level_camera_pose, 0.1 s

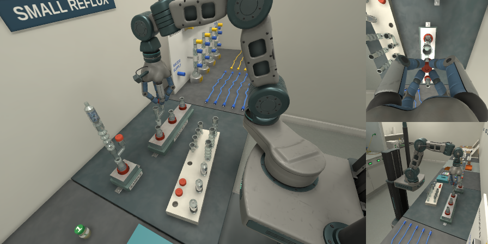R -120 361 565, 0 100 0, -33 0 94, 21, tips 0 -20 156, 20 0 157, 0 19 157, -20 0 157. Base. Camera 604, -5 66 75, 100 7 0
R470590391500600500467500594021t500500500i500500500m500500500r500500500 B500500500

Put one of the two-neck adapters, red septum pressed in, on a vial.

R469591391500600500466500594005t500515493i477500487m500477487r523500487
